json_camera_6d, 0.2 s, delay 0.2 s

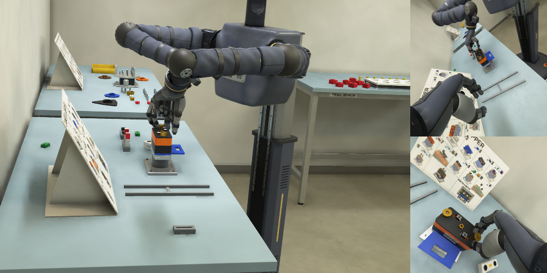R -150 -44 1980, -8 96 26, -96 0 -30, 18, tips 14 32 123, 25 61 125, 7 69 127, -10 42 57, -22 42 52. L -89 -26 1587, -8 96 27, 29 28 -91, 26, tips 14 -26 124, 24 -67 125, 6 -67 125, -10 -40 66, -22 -39 60. Base. Camera 1490, 8 -96 -27
{"right": {"position": [-0.150, -0.044, 1.980], "rotation": [0.284, 0.276, -0.918, -0.955, -0.002, -0.296], "gripper": 0.018, "thumb": [0.014, 0.032, 0.123], "index": [0.025, 0.061, 0.125], "middle": [0.007, 0.069, 0.127], "ring": [-0.010, 0.042, 0.057], "little": [-0.022, 0.042, 0.052]}, "left": {"position": [-0.089, -0.026, 1.587], "rotation": [0.952, -0.006, 0.305, 0.294, 0.277, -0.915], "gripper": 0.026, "thumb": [0.014, -0.026, 0.124], "index": [0.024, -0.067, 0.125], "middle": [0.006, -0.067, 0.125], "ring": [-0.010, -0.040, 0.066], "little": [-0.022, -0.039, 0.060]}, "base": [0.000, 0.000, 0.000]}

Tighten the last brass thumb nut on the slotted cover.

{"right": {"position": [-0.152, -0.044, 1.983], "rotation": [0.285, 0.281, -0.916, -0.955, 0.002, -0.297], "gripper": 0.022, "thumb": [0.014, 0.029, 0.123], "index": [0.024, 0.062, 0.124], "middle": [0.007, 0.069, 0.126], "ring": [-0.010, 0.042, 0.057], "little": [-0.022, 0.042, 0.052]}, "left": {"position": [-0.089, -0.026, 1.588], "rotation": [0.952, -0.006, 0.305, 0.295, 0.276, -0.915], "gripper": 0.026, "thumb": [0.014, -0.026, 0.124], "index": [0.024, -0.067, 0.125], "middle": [0.006, -0.067, 0.125], "ring": [-0.010, -0.040, 0.066], "little": [-0.021, -0.039, 0.060]}, "base": [0.000, 0.000, 0.000]}
